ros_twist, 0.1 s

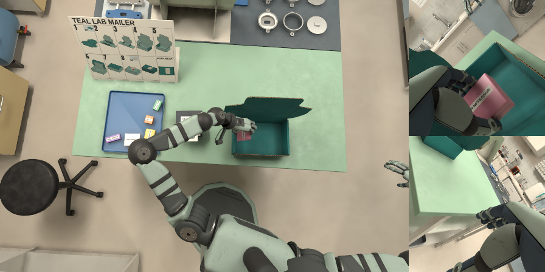R 515 -504 993, 10 14 -98, 57 80 17, 81, tips 12 -10 103, 18 88 105, 3 90 106, -11 90 102. L 467 136 984, -5 -21 -98, -39 90 -17, 53, tips 12 -7 105, 18 -72 105, 4 -73 105, -11 -72 102. Base. Camera 224 238 1964, 17 5 -98, 35 -94 1

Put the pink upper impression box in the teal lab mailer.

right_twist: {linear: {x: 0.000, y: 0.000, z: 0.000}, angular: {x: 0.00, y: 0.00, z: 0.00}}
right_gripper: {position: 0.081}
right_thumb: {thumb_x: 0.000, thumb_y: 0.000, thumb_z: 0.000}
right_index: {index_x: 0.000, index_y: 0.000, index_z: 0.000}
right_middle: {middle_x: 0.000, middle_y: 0.000, middle_z: 0.000}
right_ring: {ring_x: 0.000, ring_y: 0.000, ring_z: 0.000}
left_twist: {linear: {x: 0.093, y: -0.237, z: -0.103}, angular: {x: 0.42, y: -0.09, z: -0.01}}
left_gripper: {position: 0.038}
left_thumb: {thumb_x: 0.000, thumb_y: 0.000, thumb_z: 0.000}
left_index: {index_x: 0.000, index_y: 0.000, index_z: 0.000}
left_middle: {middle_x: 0.000, middle_y: 0.000, middle_z: 0.000}
left_ring: {ring_x: 0.000, ring_y: 0.000, ring_z: 0.000}
cmd_vel: {linear: {x: 0.000, y: 0.000}, angular: {z: 0.00}}
